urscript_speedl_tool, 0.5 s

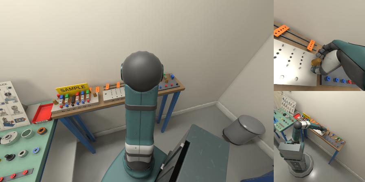R 13 541 631, -3 100 2, 8 -1 100, 38, tips 15 20 124, 24 73 125, 6 73 125. Base. Head -53 44. Camera 600, 0 69 72, 100 0 0

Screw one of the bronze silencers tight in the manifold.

speedl(in_tool([0.004, 0.000, -0.007, 0.26, -0.60, -0.96]), a=5)
rq_move(155)
set_thumb([0.000, 0.000, 0.000])
set_index([0.000, 0.000, 0.000])
set_middle([0.000, 0.000, 0.000])
set_base([0.000, 0.000, 0.000])
set_head([0.00, 0.00])
